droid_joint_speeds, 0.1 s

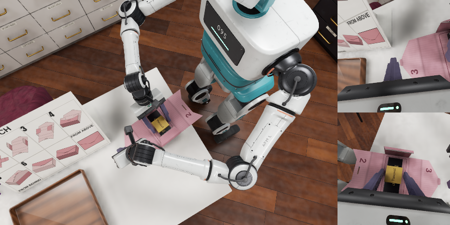R joints 66 17 -79 90 -98 71 -31, 428 75 864, -8 45 -89, 99 16 -1, 72. L joints 62 31 -63 80 -114 64 -43, 626 100 879, 37 -37 -85, -93 -15 -34, 0. Torso joints 375. Base. Camera 482 313 1793, -11 -27 -95, -88 48 -3

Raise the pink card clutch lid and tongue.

[-0.02, -0.04, -0.02, -0.05, -0.01, -0.02, -0.01, 0.44, 0.00, -0.01, 0.00, -0.04, 0.02, -0.01, -0.04, 1.00, -0.001, 0.000, 0.000, 0.00]
